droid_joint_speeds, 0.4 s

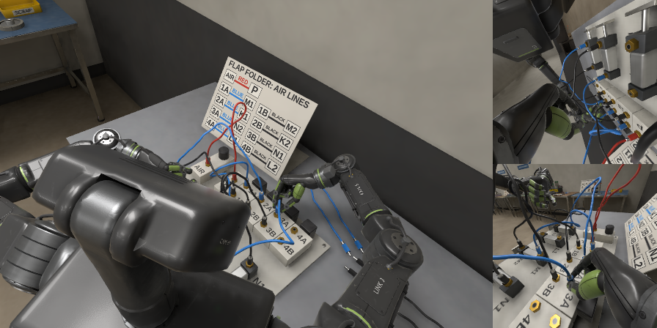R joints 73 24 -81 53 -48 81 140, 492 -65 83, -62 23 -75, 31 95 5, 1, tips 15 35 124, 16 57 125, 6 45 63, -10 42 56, -22 42 51. L joints 24 71 -28 114 -39 56 29, 409 178 189, 65 -68 -34, 72 69 1, 11, tips 15 -28 124, 15 -66 125, 6 -43 74, -10 -40 66, -21 -39 60. Torso joints 419. Base. Camera -80 -143 826, 67 22 -71, 37 -93 6

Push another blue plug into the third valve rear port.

[-0.01, -0.20, 0.00, -0.44, 0.09, 0.27, -0.04, 1.00, 0.000, 0.000, 0.000, 0.000, 0.000, 0.000, 0.000, 0.000, 0.000, 0.000, 0.000, 0.000, 0.000, 0.000, 0.000, 0.00, 0.00, 0.00, 0.00, 0.00, 0.00, 0.00, 0.88, 0.000, 0.000, 0.000, 0.000, 0.000, 0.000, 0.000, 0.000, 0.000, 0.000, 0.000, 0.000, 0.000, 0.000, 0.000, 0.000, 0.000, 0.000, 0.000]
